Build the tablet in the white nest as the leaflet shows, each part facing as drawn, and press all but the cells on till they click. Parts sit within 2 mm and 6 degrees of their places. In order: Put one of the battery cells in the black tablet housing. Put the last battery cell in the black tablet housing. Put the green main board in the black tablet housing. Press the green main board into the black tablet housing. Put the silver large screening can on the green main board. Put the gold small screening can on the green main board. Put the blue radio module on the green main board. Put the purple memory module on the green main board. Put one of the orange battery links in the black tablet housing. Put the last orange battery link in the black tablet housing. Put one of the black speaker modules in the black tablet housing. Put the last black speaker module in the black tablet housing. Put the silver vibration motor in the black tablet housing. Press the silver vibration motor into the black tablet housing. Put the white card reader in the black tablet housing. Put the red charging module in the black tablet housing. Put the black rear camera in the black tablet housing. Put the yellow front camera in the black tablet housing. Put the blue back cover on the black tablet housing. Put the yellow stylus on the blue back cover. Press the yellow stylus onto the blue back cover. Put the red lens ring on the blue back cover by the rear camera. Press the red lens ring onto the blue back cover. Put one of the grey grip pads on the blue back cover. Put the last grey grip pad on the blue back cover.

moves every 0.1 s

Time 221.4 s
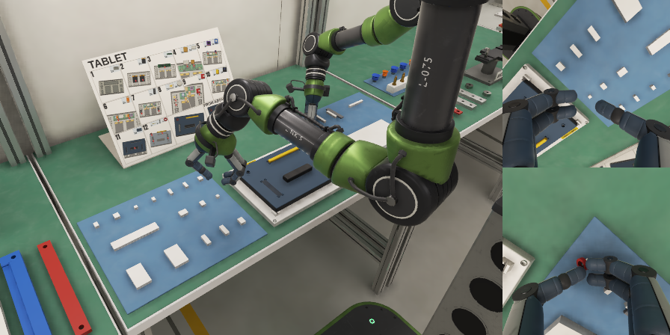C539 R550678519499600496515504599002t500490630i512509631m488509631e598572485 L483655424500600500402500518023t500520629i512480630m488480631e560598359

Rt500491500m500509500
hold
hold
hold
R501498499
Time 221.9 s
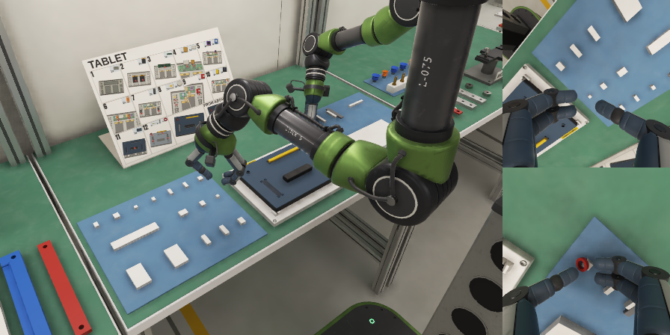C539 R550678520499600496515504599019t500481630i512517630m488517631e598572485 L483655424500600500402500518023t500520629i512480630m488480631e560598359

R501493499
R501487499500501500500
R502481499500505500500
R502477499500509500500t500496500i500504500m500504500
R502479498500514500500
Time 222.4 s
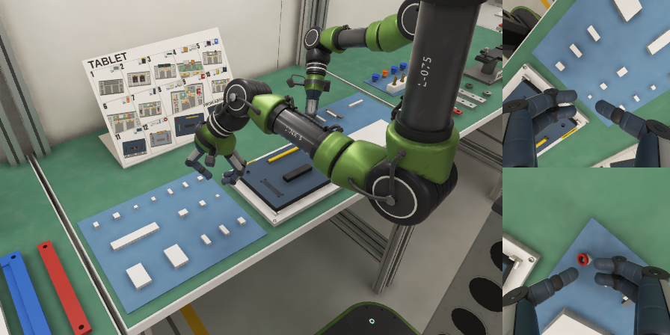C539 R550673520499600496520504598020t500481630i512518630m488518631e603579479 L483655424500600500402500518023t500520629i512480630m488480631e560598359

R502485498500516500500t500496500i500504500
R501493499500516500500
R501500500500513500500
R501505500
R501507499
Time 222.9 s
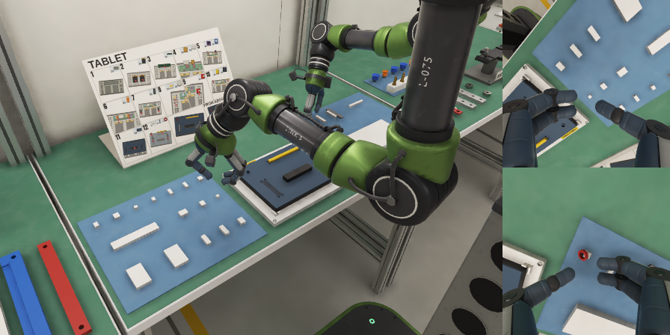C539 R550670520499600496539504592028t500477630i512522631m488521631e608584475 L483655424500600500402500518023t500520629i512480630m488480631e560598359

hold
R500502499
hold
hold
hold
R501494499
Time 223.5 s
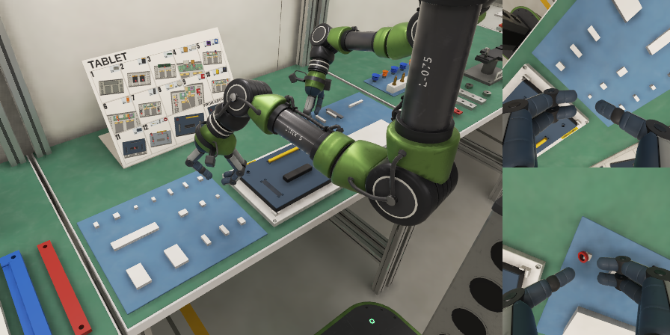C539 R550672519499600496539504592028t500477630i512522631m488521631e608584475 L483655424500600500402500518023t500520629i512480630m488480631e560598359

R501489499501500500500
R500489498502498498500
R499493497503495495500
R498498496505491491500
R497500495507488488500
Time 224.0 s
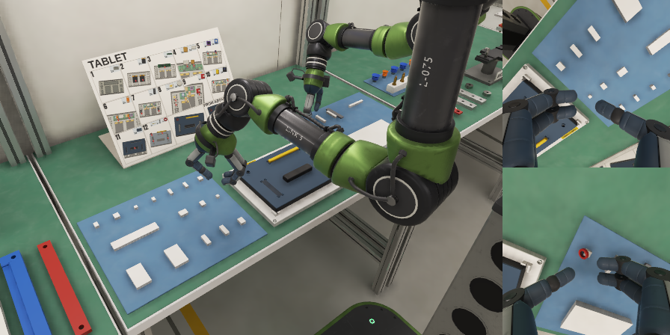C539 R550669519506600501533498594028t500477630i512522631m488521631e607584473 L483655424500600500402500518023t500520629i512480630m488480631e560598359

R496500494509486487500
R496500494510486487500
R497500493510486487500
R497500493511486487500
R497500493511486488500
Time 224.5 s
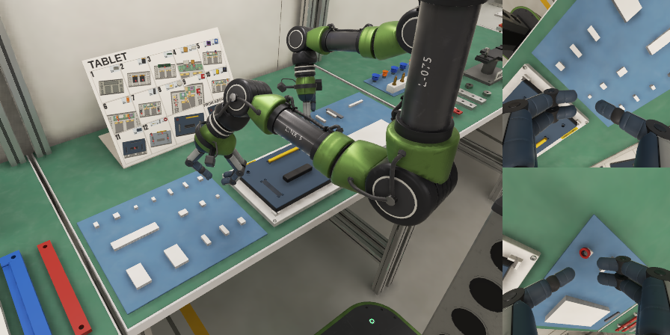C539 R549669517523596518511479597028t500477630i512522631m488521631e599582471 L483655424500600500402500518023t500520629i512480630m488480631e560598359

R497500493512486489500
R497501493512486489500
R497501493512486490500
R498501494512486491500
R499502495511488492500
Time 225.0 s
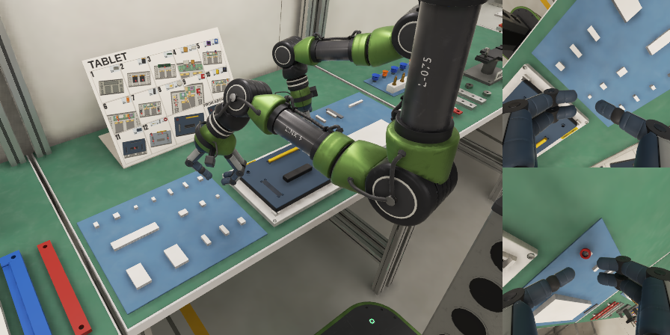C539 R547670515531586540487463592028t500477630i512522631m488521631e595582465 L483655424500600500402500518023t500520629i512480630m488480631e560598359

R500504497510490494500
R501505499508493495500
R502507501505495497500
R503508502
R503506502
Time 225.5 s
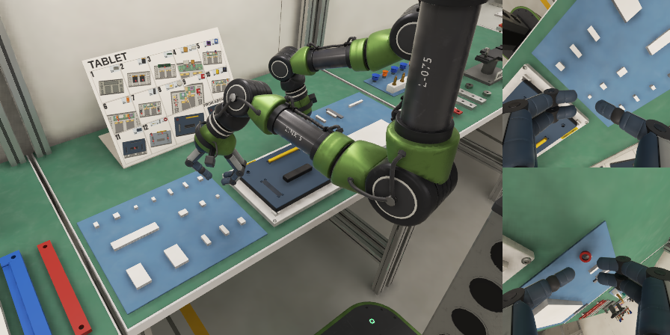C539 R547673515532581550476456587028t500477630i512522631m488521631e592581463 L483655424500600500402500518023t500520629i512480630m488480631e560598359

hold
R502500500
hold
hold
R500494497
R498490495500501501500
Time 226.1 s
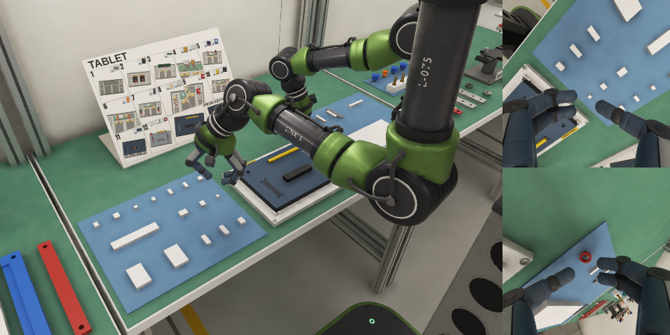C539 R547672515531581550476456587028t500477630i512522631m488521631e592581463 L483655424500600500402500518023t500520629i512480630m488480631e560598359

R499490495500503502500
R500493497501506504500t500503500i500497500m500498500
R501496498502510506500t500503499i500498500m500498499
R501497498504514509500t500503500i500498500m500498500
R502498499505516510500t500502499i500499500m500498499
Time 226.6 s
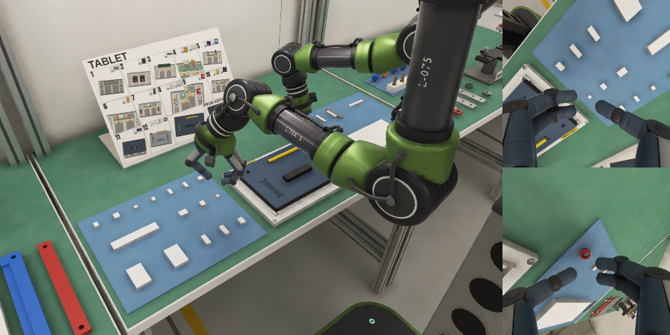C539 R547670514531582548491452587023t500480629i512520630m488520631e596584461 L483655424500600500402500518023t500520629i512480630m488480631e560598359

R502498499505516510500t500501500m500499500
R502499500505515509500
R502501500505514508500t500499500
R502503501504511507500
R503505501503508506500
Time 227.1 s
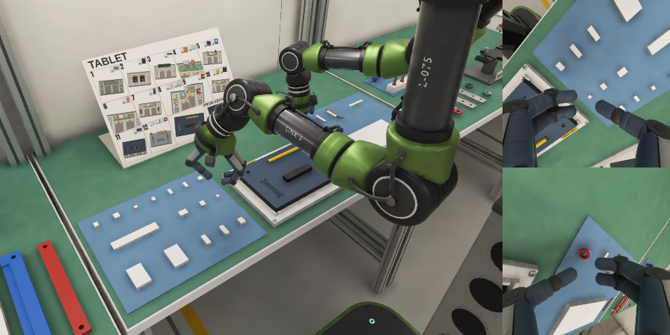C539 R547670514531582547515447583023t500479629i512520630m488519630e602588458 L483655424500600500402500518023t500520629i512480630m488480631e560598359

R504508502502505503500
R504508503
R503506503
hold
hold
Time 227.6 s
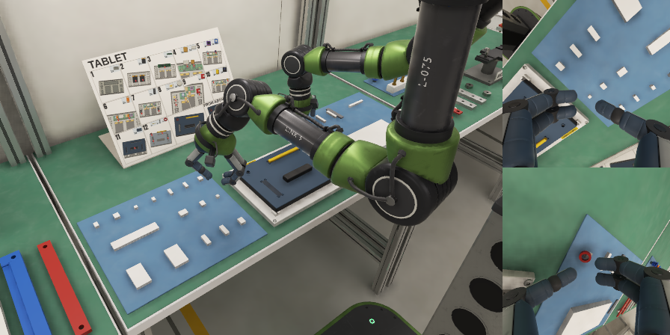C539 R548673515531582547519446582023t500479629i512520630m488519630e602588459 L483655424500600500402500518023t500520629i512480630m488480631e560598359

hold
R502502501501496498500t500504500i500496500m500496500
R502506502501493496500t500501500i500499500m500499500
R503509504t500503499i500498499m500498499
R504510505t500501500i500499500m500499500
R505509506t500502499i500498499m500498499
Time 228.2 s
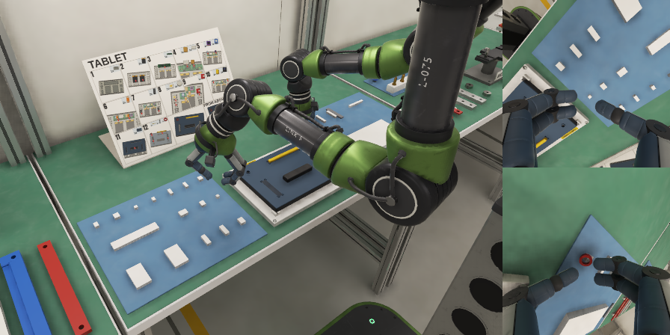C539 R549676516531581550512444582018t500482629i512517630m488517630e600586460 L483655424500600500402500518023t500520629i512480630m488480631e560598359

R504507505t500502501i500498501m500498501
R504506504t500501500i500499500m500499500
R504506502t500503499i500498500m500498500
hold
Rt500503499i500498499m500498499
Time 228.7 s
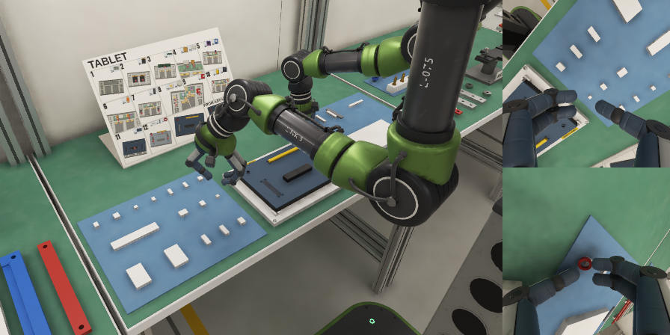C539 R549677518530582549512446583014t500483628i512515630m488515630e599585462 L483655424500600500402500518023t500520629i512480630m488480631e560598359

Rt500503499
hold
Ri500499500m500499500
hold
hold
Ri500499500m500499500
Rt500503500
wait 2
Rt500503499i500499500m500499500
